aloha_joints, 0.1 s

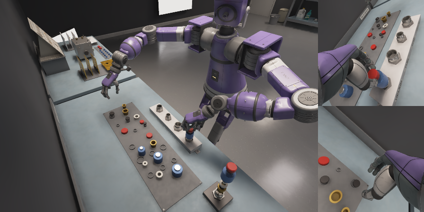R joints 97 55 -96 81 75 -45 23, 591 -300 162, -1 0 -100, 98 17 -1, 50, tips 15 14 124, 24 80 126, 7 80 125, -10 40 66. L joints 92 70 -109 135 38 -42 45, 351 153 113, 4 0 -100, -77 64 -3, 23, tips 15 -28 124, 25 -66 125, 6 -66 125, -10 -43 56. Torso joints 517. Base. Camera 814 573 789, -41 -64 -65, -83 55 -2
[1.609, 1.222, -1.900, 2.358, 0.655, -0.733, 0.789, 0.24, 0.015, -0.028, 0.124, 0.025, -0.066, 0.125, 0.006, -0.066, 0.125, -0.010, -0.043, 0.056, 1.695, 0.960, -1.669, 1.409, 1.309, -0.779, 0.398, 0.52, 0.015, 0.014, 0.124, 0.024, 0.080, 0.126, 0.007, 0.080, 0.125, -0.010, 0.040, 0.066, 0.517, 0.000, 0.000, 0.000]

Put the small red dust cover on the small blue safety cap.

[1.581, 1.214, -1.901, 2.343, 0.618, -0.721, 0.804, 0.09, 0.017, -0.049, 0.117, 0.022, -0.054, 0.121, 0.006, -0.056, 0.121, -0.010, -0.043, 0.056, 1.695, 0.960, -1.669, 1.410, 1.308, -0.780, 0.398, 0.52, 0.015, 0.015, 0.124, 0.024, 0.080, 0.126, 0.007, 0.080, 0.125, -0.010, 0.040, 0.065, 0.517, 0.000, 0.000, 0.000]
